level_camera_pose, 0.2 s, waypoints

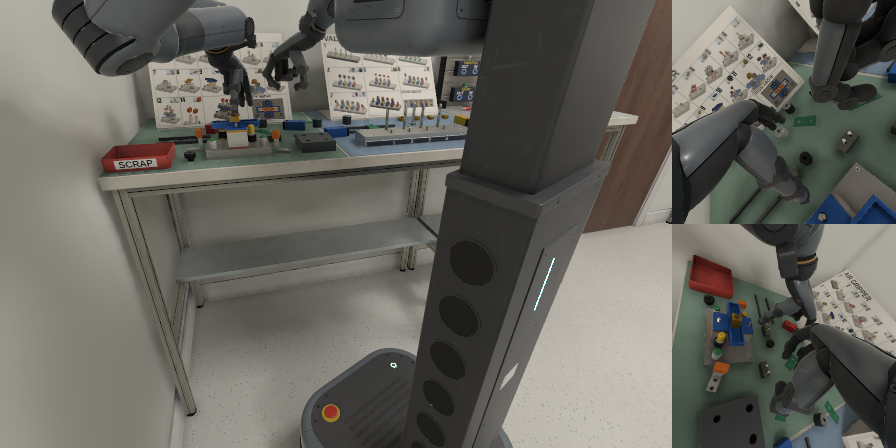R -119 117 917, -1 100 0, -92 -1 40, 21, tips 17 21 108, 26 72 109, 6 44 75, -13 40 67. L -254 160 952, 1 100 0, -1 0 -100, 96, tips 17 12 122, 29 -106 123, 6 -107 124, -13 -40 66. Base. Camera 1104, 0 48 88, 100 -1 0
R470529479499600500408499540021t500500500i500500500m500500500r500500500 L436540488501600500499500400096t500500500i500500500m500500500r500500500 B500500500

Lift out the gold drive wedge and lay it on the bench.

R470529479499600500408499540020t500501500 L437538486500600500500500400074t500481502i498517501m500512500
